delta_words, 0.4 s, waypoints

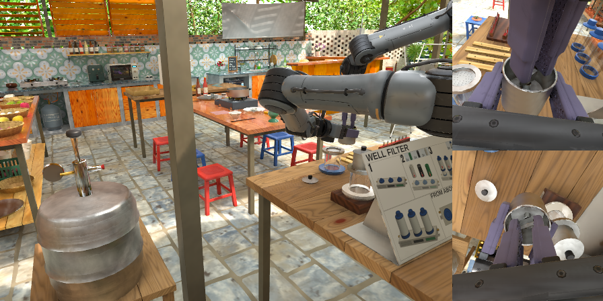R 448 293 1148, 0 100 0, 89 0 -45, 18. L 448 322 1148, 84 26 47, 49 0 -87, 60. Base. Camera 1354, -1 32 95, 100 3 0

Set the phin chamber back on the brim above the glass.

R right 0 ccw 55 L right 0 tipaway 0 close 10 B500500500
